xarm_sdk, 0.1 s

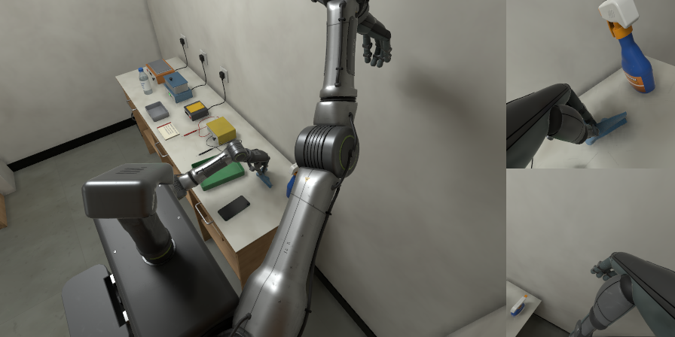R 699 122 1628, 0 0 -100, 100 0 0, 114, tips 18 -13 147, 25 124 148, 5 125 149, -15 125 145, -33 123 122. L 630 462 925, 5 1 -100, -100 -4 -5, 0, tips 18 -47 149, 19 -63 150, 8 -53 75, -12 -51 66, -26 -50 60. Camera 76 -340 2038, 35 57 -74, 83 -56 -3
right.set_servo_cartesian([698.7, 122.0, 1627.6, -179.8, 0.1, 90.0])
right.set_gripper_position(850)
right.move_thumb(17.7, -12.7, 147.0)
right.move_index(25.1, 124.1, 148.4)
right.move_middle(4.7, 124.6, 149.1)
right.move_ring(-14.9, 125.1, 144.7)
right.move_little(-33.4, 123.0, 122.4)
left.set_servo_cartesian([630.0, 461.7, 924.6, -176.9, 0.4, -87.4])
left.set_gripper_position(0)
left.move_thumb(17.7, -47.0, 149.2)
left.move_index(19.4, -63.2, 150.0)
left.move_middle(7.9, -53.4, 74.6)
left.move_ring(-11.9, -51.1, 66.3)
left.move_little(-26.2, -49.6, 60.3)

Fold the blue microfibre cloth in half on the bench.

right.set_servo_cartesian([699.1, 121.9, 1627.5, -179.8, 0.1, 90.0])
right.move_thumb(17.7, -12.6, 147.0)
left.set_servo_cartesian([618.5, 460.8, 922.8, -175.3, -0.2, -87.5])
left.set_gripper_position(2)
left.move_thumb(22.7, -87.0, 129.5)
left.move_index(27.3, -25.3, 130.3)
left.move_middle(7.9, -52.8, 75.2)
left.move_ring(-12.3, -50.7, 66.5)
left.move_little(-25.7, -49.4, 60.6)
